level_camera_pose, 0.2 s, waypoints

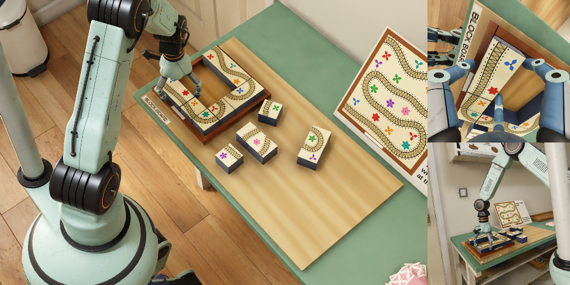R -190 1291 997, -2 100 -2, 79 3 62, 93, tips 0 -54 146, 47 28 147, -47 27 147. Base. Camera 1345, -6 85 53, 100 7 0
R453823499498600498579503562093t500500500i500500500m500500500 B500500500

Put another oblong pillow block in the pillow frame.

R453822499498600498579503562092t500501500i500500499m500500499
